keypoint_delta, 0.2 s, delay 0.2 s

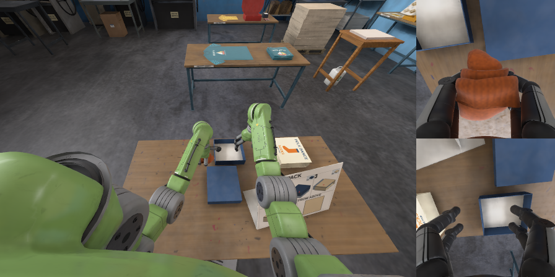R 214 643 436, 0 100 0, -100 0 4, 90, tips 18 -53 147, 18 53 147, -18 53 147, -18 -53 147. L -24 708 392, 0 100 0, -13 0 -99, 24, tips 18 24 146, 18 -16 147, -18 -19 147, -18 18 147. Base. Camera 838, 0 79 61, 100 0 0

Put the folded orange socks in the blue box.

R524500502505501499496501499t500500500i500500500m500500500r500500500 L520500517501499505498500496t500499500i500501499m500503499r500498500 B500500500
